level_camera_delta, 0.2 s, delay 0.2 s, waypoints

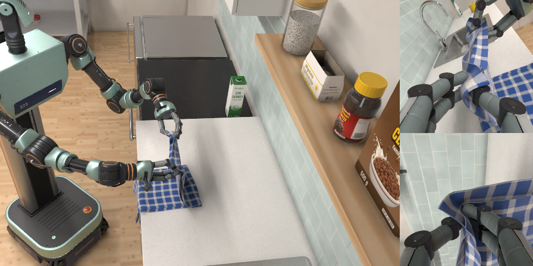R 6 1073 950, 94 17 29, -16 99 -5, 0, tips 0 -7 146, 12 4 148, -12 5 147. L -6 1066 1122, 40 34 -85, -82 55 -16, 0, tips 0 6 146, 12 -6 147, -12 -5 148. Camera 2194, 6 68 73, 100 -9 0

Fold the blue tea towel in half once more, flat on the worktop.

R498501500499501499500t500519490i500484491m500486493 L497501500500499501501t500480490i500516493m500517492
